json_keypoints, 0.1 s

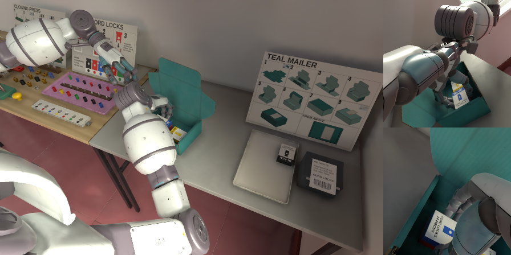R 651 16 847, 1 -1 -100, 98 -18 1, 52, tips 21 21 153, 30 93 155, 6 94 155. L 655 162 998, -5 -26 -96, 18 95 -27, 0, tips 84 -118 98, 33 -101 130, 6 -105 137. Base. Camera 109 -414 1548, 59 30 -74, 42 -90 -3
{"right": {"points": [649.6, 17.5, 967.4, 615.6, 22.9, 847.0, 686.1, 9.9, 847.8], "thumb": [21.1, 21.4, 153.4], "index": [29.9, 93.3, 154.9], "middle": [5.5, 93.9, 154.5]}, "left": {"points": [661.6, 193.8, 1113.7, 657.2, 171.8, 995.4, 653.6, 152.8, 1000.7], "thumb": [83.6, -117.7, 98.4], "index": [32.7, -100.6, 129.7], "middle": [6.5, -105.2, 137.4]}, "base": [0.0, 0.0, 0.000]}

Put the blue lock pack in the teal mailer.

{"right": {"points": [649.8, 17.2, 965.3, 615.0, 22.8, 844.9, 687.0, 9.5, 845.7], "thumb": [21.1, 20.4, 153.4], "index": [29.9, 94.3, 154.9], "middle": [5.6, 94.1, 154.4]}, "left": {"points": [662.3, 194.1, 1113.6, 657.8, 172.1, 995.3, 654.3, 153.1, 1000.7], "thumb": [83.1, -117.0, 98.4], "index": [33.1, -100.1, 129.1], "middle": [6.4, -105.8, 137.9]}, "base": [-0.1, 0.0, 0.000]}
